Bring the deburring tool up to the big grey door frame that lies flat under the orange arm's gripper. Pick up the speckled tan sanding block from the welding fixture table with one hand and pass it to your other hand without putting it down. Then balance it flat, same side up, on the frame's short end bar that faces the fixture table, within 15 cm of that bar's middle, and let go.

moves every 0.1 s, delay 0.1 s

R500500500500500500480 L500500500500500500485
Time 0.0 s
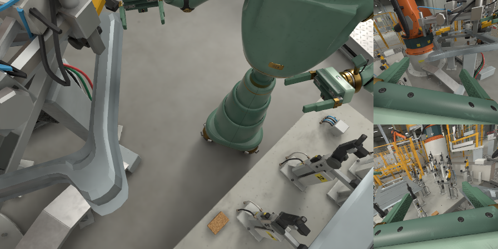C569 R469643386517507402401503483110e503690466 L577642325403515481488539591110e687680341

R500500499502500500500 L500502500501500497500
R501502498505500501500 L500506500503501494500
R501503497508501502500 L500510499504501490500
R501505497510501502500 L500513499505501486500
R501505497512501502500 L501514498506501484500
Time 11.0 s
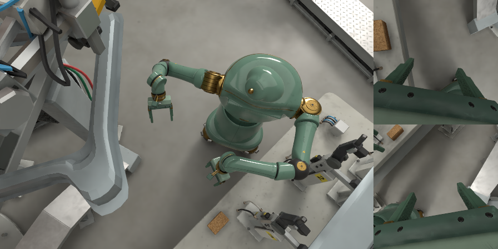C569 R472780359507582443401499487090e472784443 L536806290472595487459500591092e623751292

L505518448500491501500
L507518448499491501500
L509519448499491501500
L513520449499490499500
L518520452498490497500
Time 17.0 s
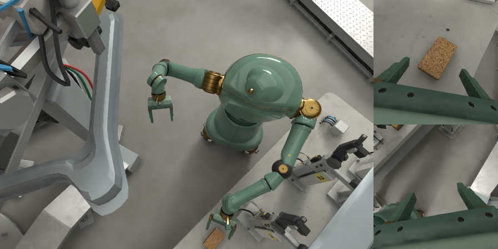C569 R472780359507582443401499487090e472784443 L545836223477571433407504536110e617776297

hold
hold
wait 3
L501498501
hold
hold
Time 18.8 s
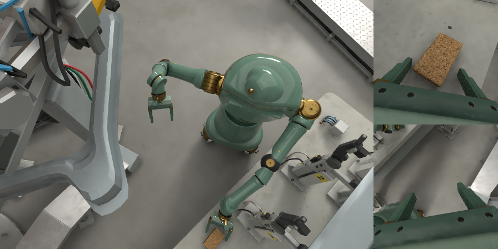C569 R472780359507582443401499487090e472784443 L544845220475566429407505536100e607784306

L492500507501503502487
L493500506501503502500
L494500505502503502500
L497500503
hold
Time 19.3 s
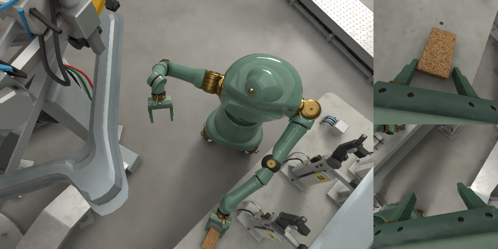C569 R472780359507582443401499487090e472784443 L540846222470567432409501542074e608784305

L500499501
hold
hold
L499499496498502501500
L499499492497504502460
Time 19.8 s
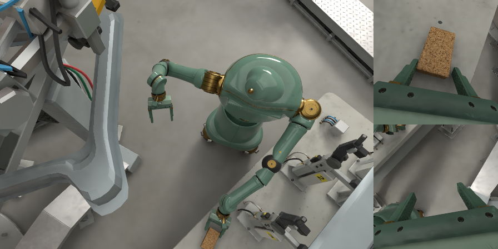C569 R472780359507582443401499487090e472784443 L539846223469567432409500542074e608784305

L499500495498503501460
L500499498499501501460
L500500500499500500490
L501498500500500500490
L500492501500500500490
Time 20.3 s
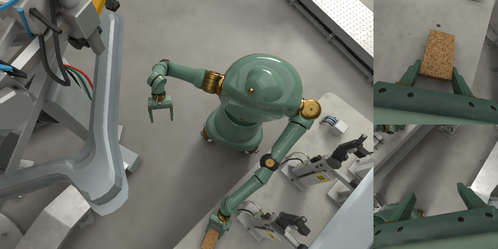C569 R472780359507582443401499487090e472784443 L539846220465564432411500545061e606785307

L501483501500500500500
L501475504502500499500
L502471506504500498500
L503471508505500497500
L503475509505500498500
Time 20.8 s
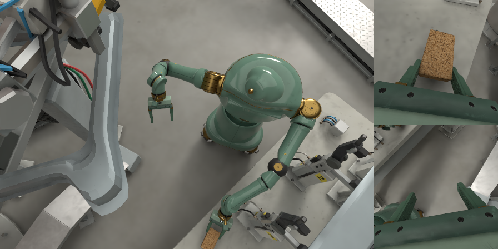C569 R472780359507582443401499487090e472784443 L539837222466566433411500545061e614778299

L502484507504500498500
L501493503502500499500
hold
hold
R502497496499499500500 L496496506501505500500
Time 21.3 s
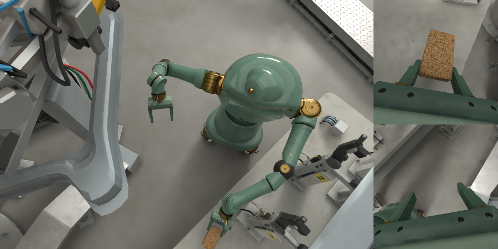C569 R472780359507582443401499487090e472784443 L540830224468571437411500545061e617772296

R505495490499498500500 L491493512502510499500
R507494486498497500500 L488489517502514499500
R508494484498497500500 L486487521502516499500
R510493483499497501500 L484486525502518499500
R513493481499496501500 L485486527502519499500
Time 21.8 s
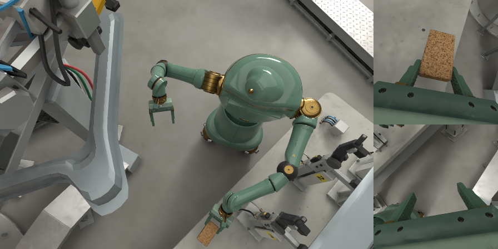C569 R475778353509580441401499483090e469781439 L535826231458573446421500561061e621769294

R516494480500495501500 L485485529501520499500
R517495480500494501500 L486485531500520500500
R520497480501492501500 L487484532501520500500
R521498481501491501500 L488484532501520500500
R522500482501491501500 L489484533500520500500
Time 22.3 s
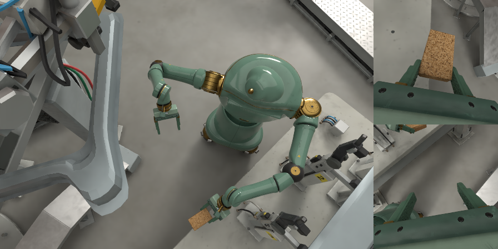C569 R483776342513581443404497473090e463771432 L527819246443574464447500585061e625766292

R521501485501491500500 L490485534500520501500
R520501487500490500500 L491484535500520501500
R518502489499489500500 L493485536501520500500
R516503491498490499500 L493485537501520500500
R514503494498490498500 L494485538500520500500
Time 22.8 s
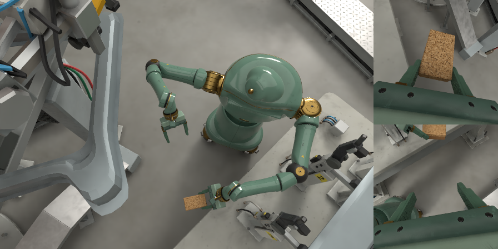C569 R494776334522582448410497457090e460760425 L522811264434574487481500598061e628763291

R512503495497490498500 L495484538500520500500
R510503496496490498500 L496485538500520500500
R508503497496491497500 L497485538501521500500
R507502498496492496500 L498486538501520500500
R506501498496492496500 L498485538500520500500
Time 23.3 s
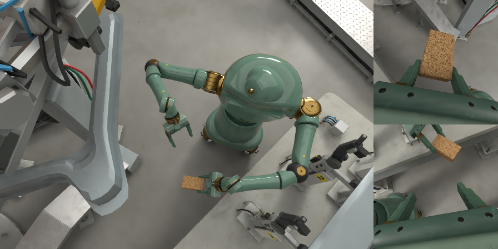C569 R500778331534578448419497442090e460759424 L519803284434574512518501598061e627761291

R505501499496492496500 L499485538500520501500
R503502500497493496500 L500485537501520502500
R503501500497494496500 L501486535502519503500
R503501500497495497500 L501487532503518503500
R502501501498496497500 L501488529503516503500
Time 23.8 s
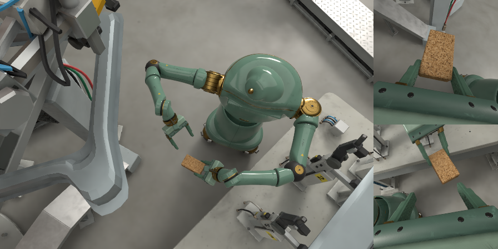C569 R502779330547572449427499432090e460761425 L519796303441572535552501586061e623760292

R501500501498496497500 L501490524502513503500
R501500500498497497500 L502492518502510502500
L501495510502506501500
L500498504
hold
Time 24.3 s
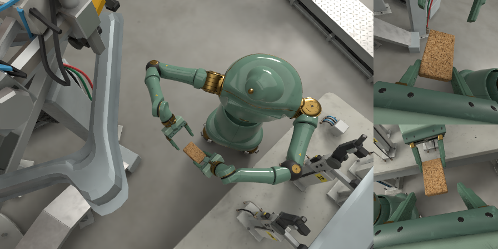C569 R502780330553568450431500427090e460763426 L519791314447568550569500572061e620760293

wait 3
R501499501
hold
hold
R500499501
hold
hold
R506504497
R511510493
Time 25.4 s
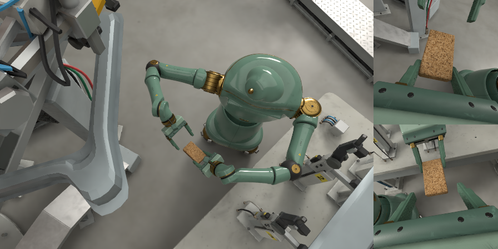C569 R502780331553568450431500427090e460763426 L519791314447568551569500572061e620760293

R514516489501500501500
R514519488
R513520490500501500500
R510518493
R507514495
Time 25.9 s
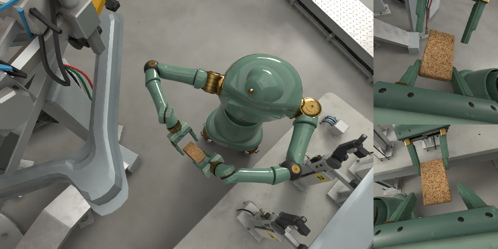C569 R509788325552569450431500428090e459757421 L519791314447568550569500572061e620760293

R505510497
R502505499
hold
hold
R501499501500500501460
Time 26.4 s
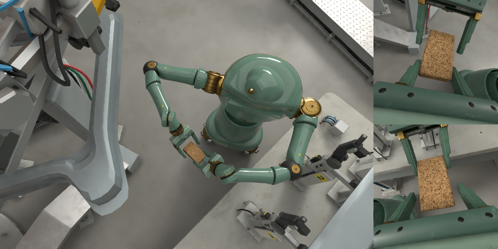C569 R511793324552569450430500428090e459755420 L519791314447568551569500572061e620760293

R501499501500500501460
R501499500500500500460
R501500500500500499460
R501500501500500500490
R500499501500500500490
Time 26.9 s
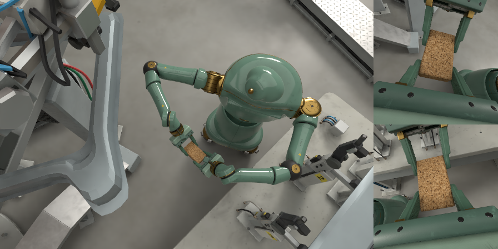C569 R511793324552569450430500428061e459755419 L519791314448568551569500572061e620760293

R501499501500500500490
hold
hold
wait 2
L500499500500499500529
hold
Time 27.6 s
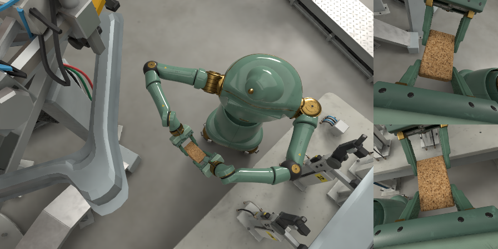C569 R511793324552569449430500428061e459755420 L519791315447568551569500572064e620760293

hold
hold
R497496503 L503497498
R491489507500501500500 L509491492499500500500
R485481510501504501500 L514485486498500499500
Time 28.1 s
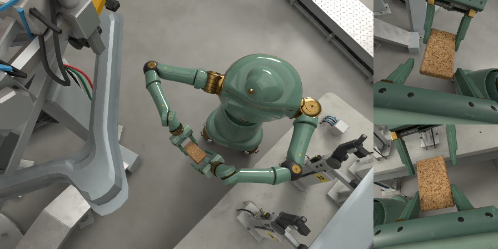C569 R510792324552569450430500428061e459756420 L520791313447568550569500573090e620760293

R480473510503508503500 L516480481498500498500
R476467508504512504500 L515479479497500497500
R475464504505515504500 L513481482497501497500
R475462502505517504500 L509487488498500498500
R477461501505518504500 L504494495499500499500
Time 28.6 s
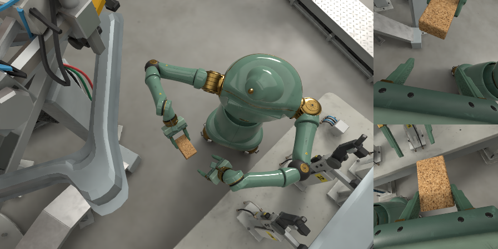C569 R498777328538575445418500443061e460760424 L527781304450573547569501572090e625752292

R476460501504518503500
R474459502503519502500
R473459504502519501500
R473458506501519501500
R472457508500520500500
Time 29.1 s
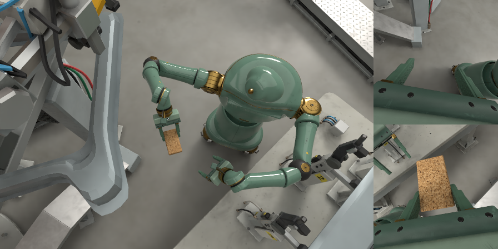C569 R485756329516579441404499473061e459750421 L528780303450573547569501572090e625751292

R471457509499520500500
R471457510499519500500e503481496
R472458510499519500500e503481495
R473461510499520500500
R473463510499520501500
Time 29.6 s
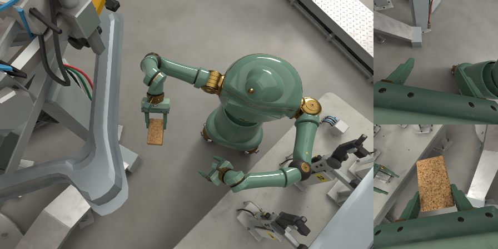C569 R469735334496579439400500508061e461740420 L528780303450573547569501572090e625751292

R474464510499520501500
R475466510500520500500
R476467511500519500500
R475468511500519501500
R475469511500520501500
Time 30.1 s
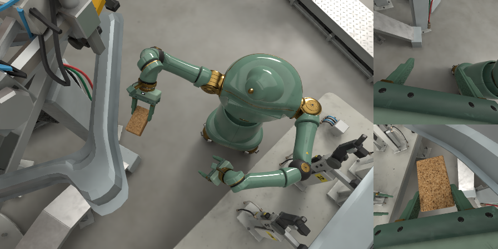C569 R456717339475579444409501541061e465728419 L528780303450573547569501572090e625751292

R475470512500520501500
R474471513499520501500
R473472513499520501500
R473474513500519502500e513479490
R473477513500519502500
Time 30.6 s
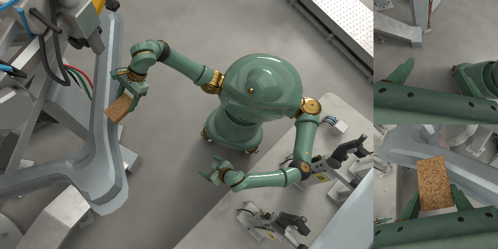C569 R441703345457579456429501570061e472714417 L528780303450573547569501572090e625751292

R472481512500520502500
R472484511501520502500
R474488510501518502500
R477492508502517502500
R480496506502515502500
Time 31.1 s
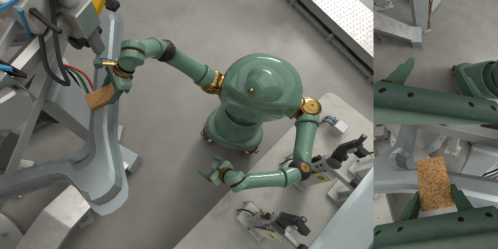C569 R427695350444578474456498590061e479705410 L528780303450573547569501572090e625751292

R484499504502512501500
R490500503501508501500
R496499502
hold
hold
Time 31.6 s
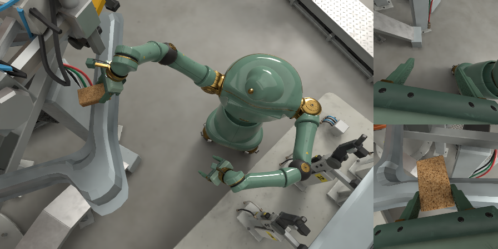C569 R421695351439578485471495595061e481702404 L528780303450573547569501572090e625751292

hold
R499507502501500499500
R498516503
R497523504500500499500
R497525505500500498500e490512517
R499522505e494509515
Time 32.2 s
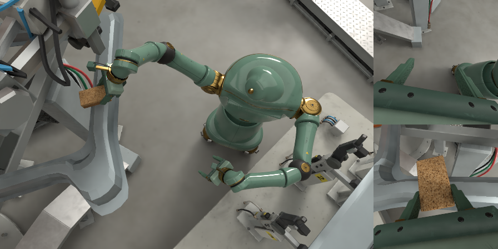C569 R420701352440579486471495595061e478706408 L528780303450573547569501572090e625751292

R500518504e495508512
R500513502e495507508
R500508502e496505504
R501505502
R501504501
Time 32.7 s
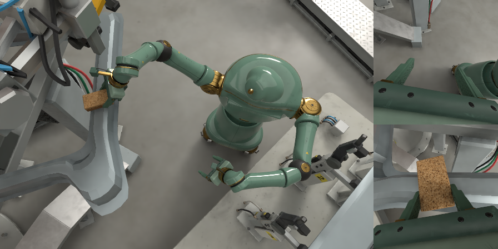C569 R420710353441580486470495595061e475710414 L528780303450573547569501572090e625751292

R501504501
hold
hold
R500503500
R500502500500501497529
R500501500
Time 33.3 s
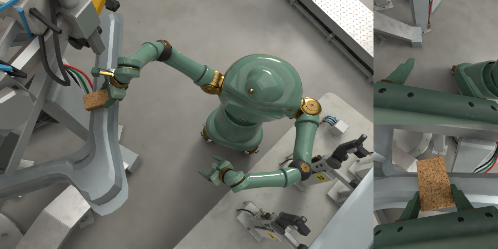C569 R420710353440579486470494595061e474711414 L528780303450573547569501572090e625751292

R500500501
R501498501499500500500
R502498502
R507493503
R514487505500500501500
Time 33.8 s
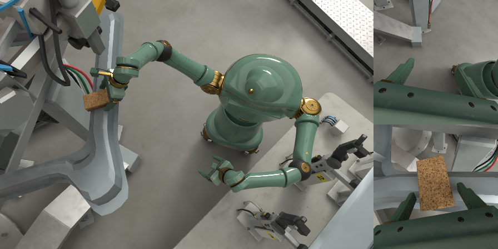C569 R420710354442580486470495595090e475710414 L528780303450573547569501572090e625751292

R524483507
R531482510499500502500
R538482512499500503500
R541484513499500503500
R538487512500500503500
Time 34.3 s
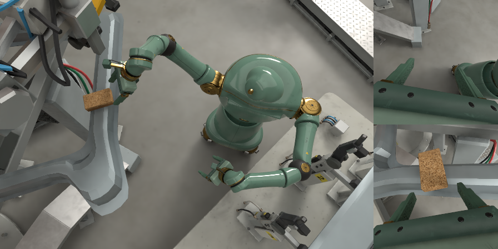C569 R433702357439578485470495595090e480706420 L528780303450573547569501572090e625751292

R530491510500500502500
R518495506
hold
hold
R500500500
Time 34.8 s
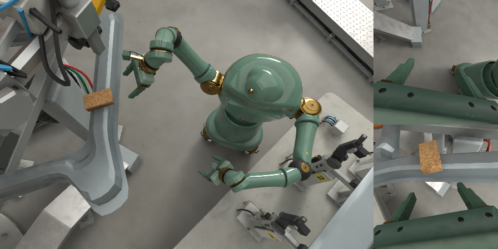C569 R446698361436575485471494595090e485703425 L528780303450573547569501572090e625751292

hold
hold
hold
hold
hold
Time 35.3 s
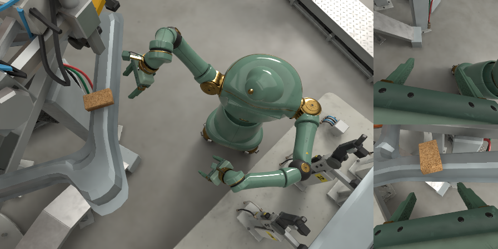C569 R445698361436576485471494595090e485703425 L528780303450573547569501572090e625751292

hold
hold
hold
hold
hold
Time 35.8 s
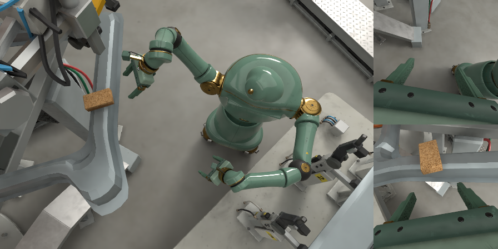C569 R445698361436576485471494595090e485703425 L528780303450573547569501572090e625751292

done
